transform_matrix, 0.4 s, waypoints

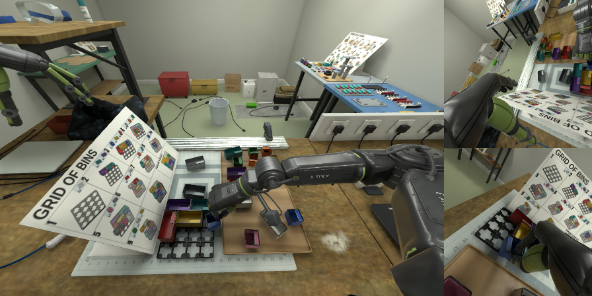R 293 2 64, -4 15 -99, -8 99 15, 0, tips 15 39 125, 17 51 125, 7 44 64, -10 42 58, -21 41 52. L 397 337 387, 0 0 -100, -69 72 0, 96, tips 15 12 123, 21 -106 124, 4 -106 125, -13 -107 122, -28 -104 102. Base. Camera 105 -2 543, 72 -3 -69, -4 -100 0
right matrix: -0.996 -0.076 -0.045 0.293 -0.082 0.985 0.151 0.002 0.033 0.154 -0.988 0.064; gripper: 0.000; thumb: 0.015 0.039 0.125; index: 0.017 0.051 0.125; middle: 0.007 0.044 0.064; ring: -0.010 0.042 0.058; little: -0.021 0.041 0.052
left matrix: -0.720 -0.694 -0.002 0.397 -0.694 0.720 -0.002 0.337 0.003 0.000 -1.000 0.387; gripper: 0.096; thumb: 0.015 0.012 0.123; index: 0.021 -0.106 0.124; middle: 0.004 -0.106 0.125; ring: -0.013 -0.107 0.122; little: -0.028 -0.104 0.102
base: 0.000 0.000 0.000

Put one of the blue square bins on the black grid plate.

right matrix: -0.999 -0.035 -0.033 0.289 -0.040 0.986 0.161 0.012 0.026 0.162 -0.986 0.065; thumb: 0.016 0.048 0.122; index: 0.018 0.044 0.124; ring: -0.010 0.041 0.058; little: -0.021 0.040 0.053
left matrix: -0.720 -0.694 -0.003 0.397 -0.694 0.720 -0.002 0.337 0.004 0.001 -1.000 0.387
